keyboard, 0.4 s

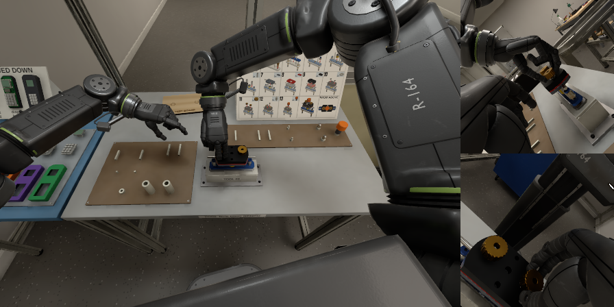R -23 399 307, 0 100 0, 8 0 -100, 19, tips 12 23 104, 20 55 105, 5 55 105, -8 34 49, -17 32 45. L -164 402 363, 43 90 -6, -89 43 12, 46, tips 12 1 103, 13 -79 103, 5 -36 62, -8 -33 55, -18 -32 50. Base. Head -13 53. Camera 535, 0 80 59, 100 0 0

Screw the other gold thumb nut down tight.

R> d1 f1 i1 e30 x15 L> x1
